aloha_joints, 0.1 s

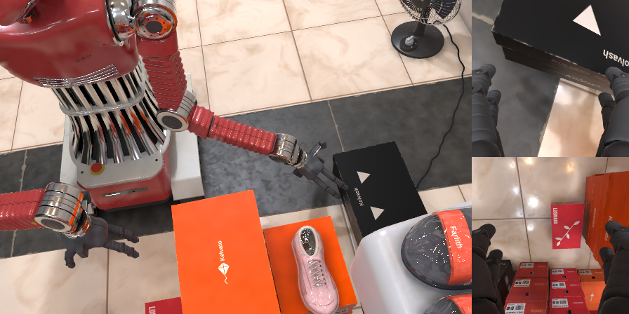R joints 91 7 -63 95 57 -112 -16, 581 33 453, 0 0 -100, 0 100 0, 126, tips 18 -74 147, 18 74 147, -18 74 147, -18 -74 147. L joints 32 -8 68 83 -15 -38 142, 298 651 106, 9 61 -78, 91 28 32, 126, tips 18 74 147, 18 -74 147, -18 -74 147, -18 74 147. Torso joints 5. Camera 1010 385 1432, -54 -1 -84, 13 99 -10
[0.563, -0.138, 1.193, 1.441, -0.264, -0.661, 2.486, 1.00, 0.018, 0.074, 0.147, 0.018, -0.074, 0.147, -0.018, -0.074, 0.147, -0.018, 0.074, 0.147, 1.594, 0.116, -1.095, 1.655, 0.996, -1.955, -0.285, 1.00, 0.018, -0.074, 0.147, 0.018, 0.074, 0.147, -0.018, 0.074, 0.147, -0.018, -0.074, 0.147, 0.005]

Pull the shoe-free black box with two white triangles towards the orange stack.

[0.542, -0.131, 1.187, 1.452, -0.231, -0.670, 2.469, 1.00, 0.018, 0.074, 0.147, 0.018, -0.073, 0.147, -0.018, -0.074, 0.147, -0.018, 0.073, 0.147, 1.594, 0.116, -1.095, 1.655, 0.996, -1.955, -0.285, 1.00, 0.018, -0.074, 0.147, 0.018, 0.074, 0.147, -0.018, 0.074, 0.147, -0.018, -0.074, 0.147, 0.005]
